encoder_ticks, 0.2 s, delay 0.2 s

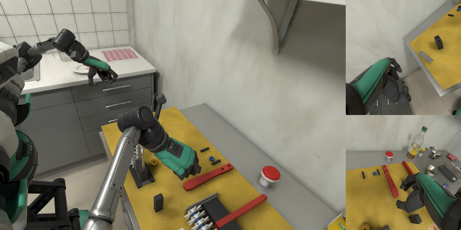R joints 116 68 -87 119 -113 95 -79, 517 -274 165, 18 19 -96, 67 -74 -2, 35, tips 15 22 125, 24 71 125, 7 72 126, -10 40 66, -21 39 59. L joints 127 74 -84 131 87 -90 57, 418 219 208, 0 0 -100, -100 0 0, 28, tips 16 -17 107, 16 -77 107, 6 -44 74, -10 -40 66, -22 -39 60. Torso joints 214. Base. Camera 299 -564 613, 42 69 -59, 87 -49 6
3373,2822,1054,3406,761,3126,1145,35,15,22,125,24,71,125,7,72,126,-10,40,66,-21,39,59,3496,2892,1098,3544,3035,1024,2698,28,16,-17,107,16,-77,107,6,-44,74,-10,-40,66,-22,-39,60,214,0,0,2048

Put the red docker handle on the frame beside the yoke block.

3513,2461,702,2977,926,3200,1367,35,15,22,125,24,71,125,7,72,126,-10,40,66,-21,39,59,3492,2889,1102,3544,3034,1023,2701,28,16,-18,107,16,-76,108,6,-44,74,-10,-40,65,-21,-39,60,215,0,0,2048
